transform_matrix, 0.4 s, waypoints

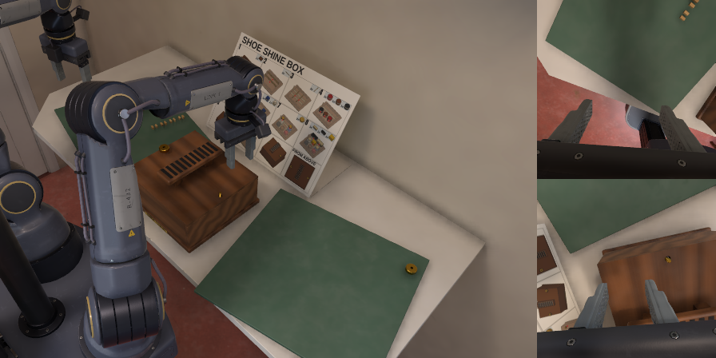R 481 -69 1075, 0 0 -100, -99 16 0, 44. L 356 407 1119, 0 0 -100, 26 -96 0, 80. Base. Camera -108 -627 1825, 55 44 -71, 66 -75 5
right matrix: -0.162 -0.987 -0.003 0.481 -0.987 0.162 0.003 -0.069 -0.002 0.003 -1.000 1.075; gripper: 0.044
left matrix: 0.965 0.262 -0.002 0.356 0.262 -0.965 -0.001 0.407 -0.002 0.000 -1.000 1.119; gripper: 0.080
base: 0.000 0.000 0.000

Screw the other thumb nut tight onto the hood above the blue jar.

right matrix: 0.291 -0.957 0.001 0.511 -0.957 -0.291 0.001 -0.164 0.000 -0.001 -1.000 1.068
left matrix: 0.965 0.263 -0.002 0.356 0.263 -0.965 0.000 0.407 -0.002 -0.001 -1.000 1.119
